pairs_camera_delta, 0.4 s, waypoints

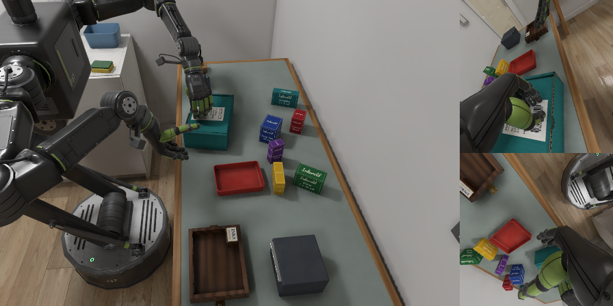R -111 -30 862, 87 -2 49, -35 67 65, 96, tips 15 -13 123, 21 105 124, 4 106 125, -12 107 122, -28 104 102. L -124 -144 1110, -4 74 67, -38 -63 68, 15, tips 15 -32 124, 21 -62 126, 4 -62 125, -12 -63 122, -28 -65 109. Base. Camera 789, 1 -69 -72

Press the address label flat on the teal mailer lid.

R: position x=-1 y=-1 z=+0 rotation rx=+0.0 ry=+0.1 rz=-0.1 thumb thumb_x=+0 thumb_y=+0 thumb_z=+0 index index_x=+0 index_y=+0 index_z=+0 middle middle_x=+0 middle_y=+0 middle_z=+0 ring ring_x=+0 ring_y=+0 ring_z=+0 little little_x=+0 little_y=+0 little_z=+0 | L: position x=+6 y=-31 z=+24 rotation rx=-0.2 ry=+0.1 rz=-0.1 grip=-1 thumb thumb_x=+0 thumb_y=+0 thumb_z=+0 index index_x=+0 index_y=+1 index_z=+0 ring ring_x=+0 ring_y=+0 ring_z=+0 little little_x=+0 little_y=+0 little_z=+0 | base forward=+0 left=+0 turn_left=+0.0
